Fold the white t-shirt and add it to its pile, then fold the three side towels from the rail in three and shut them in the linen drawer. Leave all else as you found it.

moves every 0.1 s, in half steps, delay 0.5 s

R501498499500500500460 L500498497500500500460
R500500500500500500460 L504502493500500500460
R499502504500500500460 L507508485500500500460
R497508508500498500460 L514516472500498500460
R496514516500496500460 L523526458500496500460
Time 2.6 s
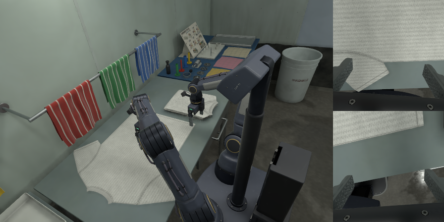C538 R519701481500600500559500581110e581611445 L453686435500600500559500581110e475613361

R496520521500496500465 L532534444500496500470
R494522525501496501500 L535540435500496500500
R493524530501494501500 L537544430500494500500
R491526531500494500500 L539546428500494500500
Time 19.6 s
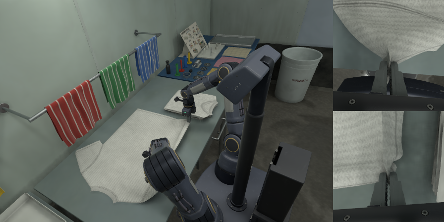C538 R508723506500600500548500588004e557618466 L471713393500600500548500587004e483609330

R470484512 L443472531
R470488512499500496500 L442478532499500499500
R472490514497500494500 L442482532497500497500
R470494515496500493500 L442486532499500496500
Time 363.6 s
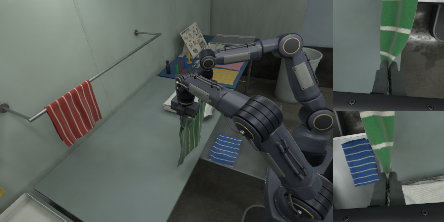C538 R522651458489599507416487553004e609585451 L498651418489599507585513448003e545586348

B484430502
B484429502
B483426502
B483424502
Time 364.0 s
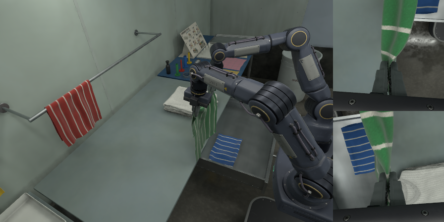C538 R539651475489599507416487552004e624585467 L514652435489599506585513449003e561586364

B483426502
B483427502
R501498499 B483429502
B484432502
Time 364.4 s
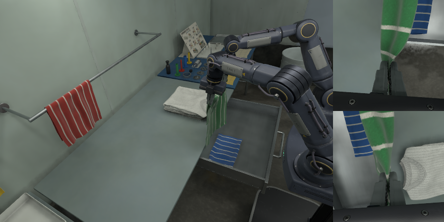C538 R556651493489599507415487552004e643585488 L532652453489599506585513449003e581586384

B485433502
B486437501
B486441501
B487446501
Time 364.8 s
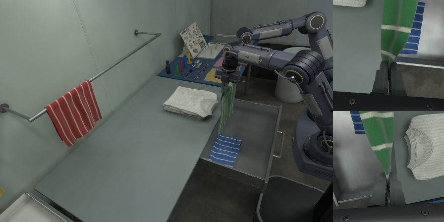C538 R578651515489599507415487551004e665585511 L554651475489599506585513450003e603586407

B489452502
B491459501
B492465501
B493472501
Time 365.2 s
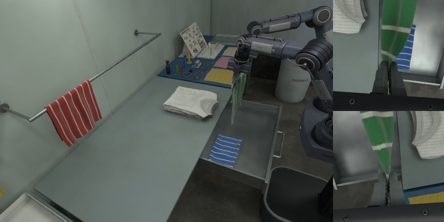C538 R599651538489599507415487551004e684585531 L575651498489599506586513450003e622586427

B495479501
B497487500
B499494500
hold
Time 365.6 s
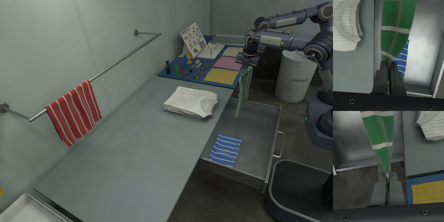C538 R613651553489599507415487550004e698585546 L589651513488599506586513450003e637586442

hold
hold
hold
hold
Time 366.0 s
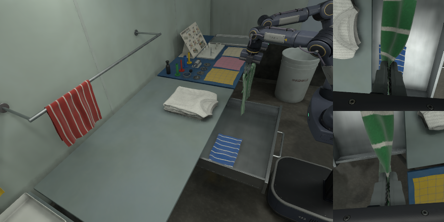C538 R619651559489599507415487550004e704585553 L596651519488599506586513451003e643586449

hold
hold
hold
hold
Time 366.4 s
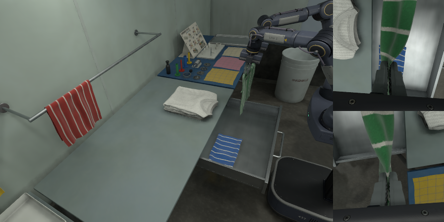C538 R619651560489599507415487550004e704585554 L596652519489599506586513451003e644586449

hold
hold
R501504499 L501504499
R501516499e497520500 L501516499e499520501
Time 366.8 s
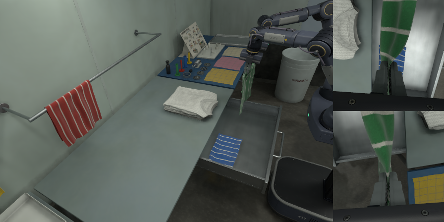C538 R619651560489599507415487550004e704585554 L596651519489599506586513451003e644586449

R503532500e497538500 L501532499e499538501
R503546500e499548501 L503546500e499550501
R501552499e497546503 L503554500e497546503
R503550497e496544501 L503550497e497544503
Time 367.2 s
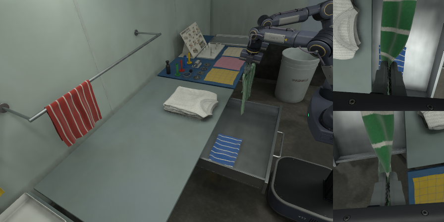C538 R619651560489599507415487550004e704585554 L596651519489599506586513451003e644586449

R504542499e497544500 L503542497e499544501
R503542500e497546500 L501540499e499546501
R503542500e497546500 L503542500e497548503
R501542499e497546500 L501544499e497546503
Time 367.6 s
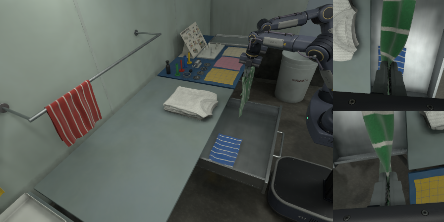C538 R619658560489599507415487550004e704591554 L596658519489599506586513451003e643592449

R501540499e497544500 L501542499e499544501
R501540499e497544500 L501540499e500544503
R501540499e497546500 L503538500e500544503
R503530497e500544500 L503530500e500544503
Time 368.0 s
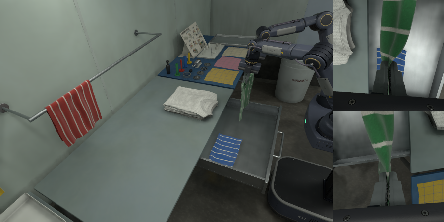C538 R620667560489599507415487550004e704600554 L596668519489599506586513451003e643601449

R504518499e500532500 L503518497e499532501
R503504500 L501504499
hold
hold
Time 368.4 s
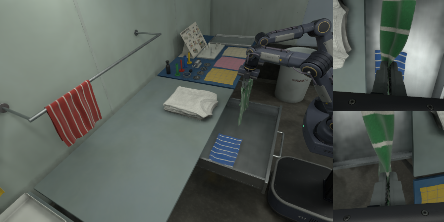C538 R619677560489599507415487550004e704609554 L596677519489599506586513451003e643610449

hold
hold
hold
R501498499
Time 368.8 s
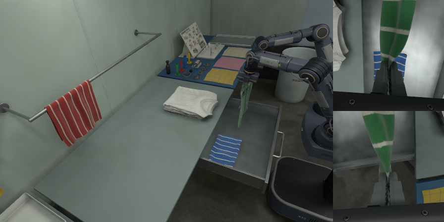C538 R620681560489599507415487550004e705615554 L596681519489599506586513451003e644616449

R501500499 L503500497
R500502497 L503502497
R500508494 L501508496
R500512494501498501500 L501512493
R499516493 L500518489501498501500
R500520489501498501500 L502520487
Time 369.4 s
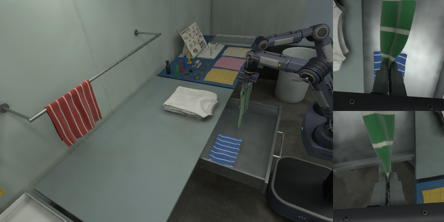C538 R620681560489599507415487550004e704615554 L596682519489599506586513451003e644616449

R497524486500498503500 L502522487501498501500
R497522486500498503500 L502522487501498501500
R502522487 L503522486
R506524486501498501500 L507522485501500501500
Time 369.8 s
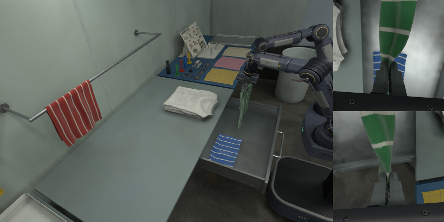C538 R619683559489599507414487550004e704616554 L596683519489599506586513451003e644616448

R513524485 L514522483
R520524483 L521522482501500501500
R528524483 L528522483
R533526485 L531524483
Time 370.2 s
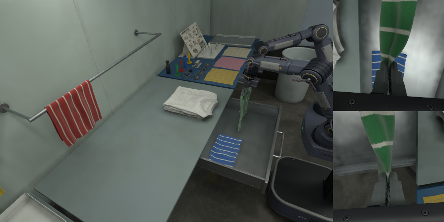C538 R618688557487599507414485549004e703616553 L596688516488599507587514452003e644616446

R534524483 L534524483
R534522481 L534524481
R536524479 L536524479
R536526479 L536526479
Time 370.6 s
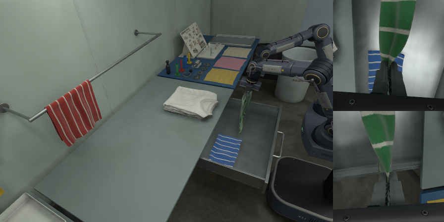C538 R621693553487599508414484548004e704615553 L599694512487599508586515452003e645615443

R536530479 L538528479
R537532481 L540532481
R538534482499500499500 L540536481499500499500
R540536481 L537538478
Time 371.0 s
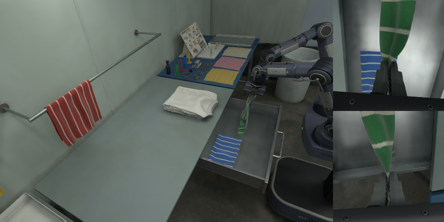C538 R627698550486599508414484548004e708613553 L604698509487599508586516452003e647613440

R538540479499500499500 L537542478497500497500
R538540479499500499500 L540542478
R538540479499500496500 L540542481500500497500
R538538479 L538538482500500497500
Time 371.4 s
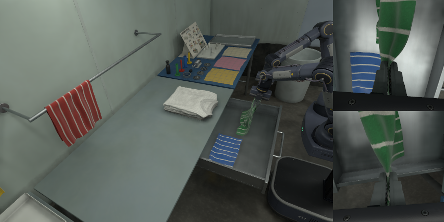C538 R635705546487599508414484548004e712612552 L613705505487599508586515452003e650611437

R537538478497498497500 L538536479
R536536479497500497500 L538534479497500497500
R537534481499500496500 L536532479497498497500
R538532479499500496500 L534532481497500494500
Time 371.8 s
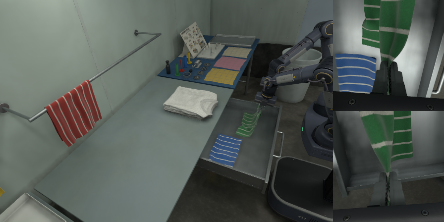C538 R643714542488599507413486548004e713611552 L621714500488599506587513452003e651611437

R538532479499500496500 L536532479497500494500
R536530479497500497500 L537532481497500494500
R533528482496500496500 L536530482
R528526483 L531528483497500497500
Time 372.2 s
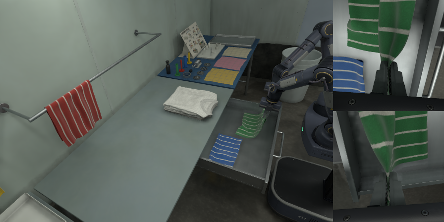C538 R650722538490599505413489548004e712611551 L628722497490599505587511452003e651611438

R526522486499500496500 L524522488
R518516490 L516512490500500497500
R509508494 L510506493
R504504496
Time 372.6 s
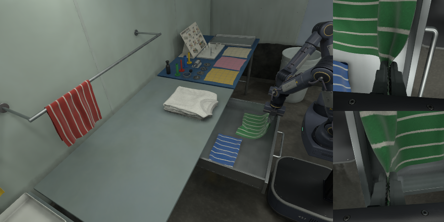C538 R657728534493600504413492548004e710611550 L635729493494600503587507452003e650611440

L504500499
R503498500
hold
hold
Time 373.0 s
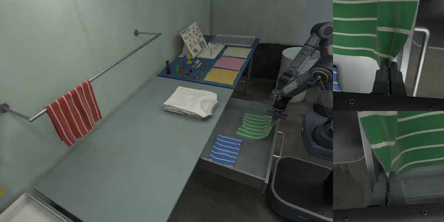C538 R661733531495600503413495548004e708612549 L639733490495600503587505452003e649612442

hold
hold
R499500501499500499500 L496498501499500499500
R493500504 L491500506
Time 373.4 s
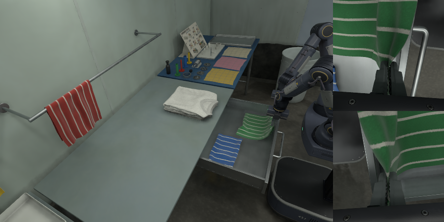C538 R662733531495600503413494548004e707612549 L640733490496600503587505452003e649612442

R486500508499500496500 L483500508497500497500
R479498513497500494500 L477500511496500496500
R473498515496500493500 L470498515496500493500
R469498517494500491500 L467498518494500491500
R466498517494500491500 L464498521494500491500
R466500517494500491500 L464502521494500491500
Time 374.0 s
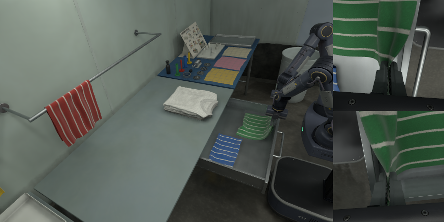C538 R661733532496600502413496548004e707613550 L638733491496600502587504452003e648612442

R467504518494500491500 L464502521494500491500
R469506519494500491500 L464502521496500490500
R469508519493500490500 L466504519494500489500
R469508519494500489500 L467508518494500489500
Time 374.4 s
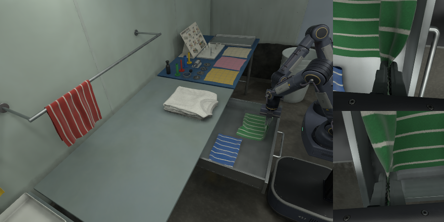C538 R654733535502600499413502548004e703616553 L632733494502600498587498452003e644615444

R469512519494500489500 L467512518493500490500
R470514518494500489500 L467516515493498490500
R470518518494500489500 L470518515494498489500
R469518517494500489500 L470518515494500489500
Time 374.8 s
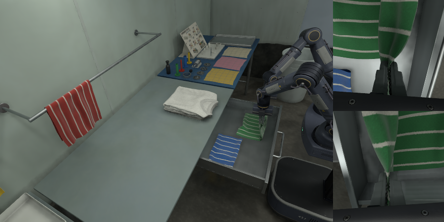C538 R647734539509599495413510548004e698621557 L624734499509599495587490452003e638620448

R470522515493500490500 L473520515494500489500
R472524514493500490500 L473522515493500490500
R473526515494500489500 L474526514493500490500
R476526515494500489500 L474528514493500490500
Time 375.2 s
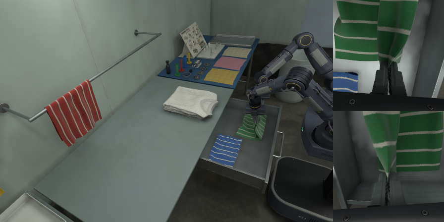C538 R641736543516598491414519548004e691628560 L618736502516598491586481453003e631627452

R477528514494500489500 L476530512494500489500
R479530513494500491500 L477532511496500490500
R480532511494500491500 L479532510494500491500
R483532511494500491500 L480532508494500491500
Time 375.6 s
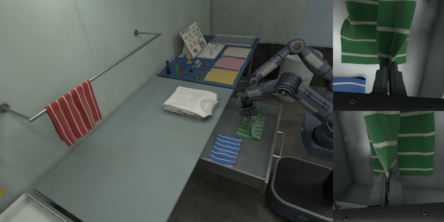C538 R634742546525596486416529546004e683637562 L611741506525596486584471454003e625636458

R484536510494500491500 L483536508494500491500
R487536510496500493500 L484538507496500493500
R490534507499500493500 L487534507497500494500
R491528506497500494500 L491528506497500494500
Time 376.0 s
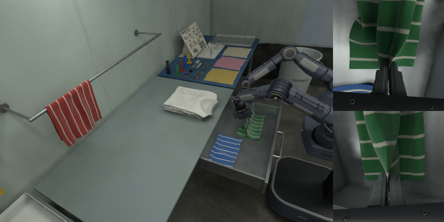C538 R629748549533593482419537545004e676648563 L605748508533593482581463455003e620647463

R491522503 L494520503
R494514503499500499500 L497514503499500499500
hold
hold
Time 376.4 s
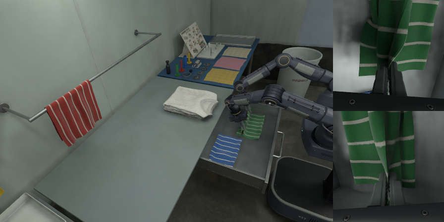C538 R625755552538590478421544543004e670659563 L602756510538590478579456457003e617658469

L501498499500500500500
hold
R500498500500500500525 L501498499500500500525
L501496501501500501500
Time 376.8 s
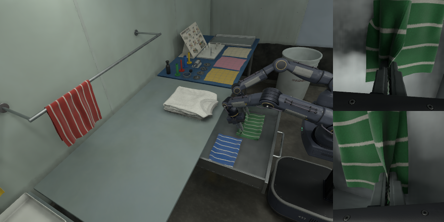C538 R624760552540589477422546543004e667666562 L600760511540589477578454457003e616665471

R497496500501500501500 L500494503
R494494500503500503500 L501494504503500503500
R494494500503500503500 L501496501503500503500
R496496499 L501496501
R499498499501500501500
hold
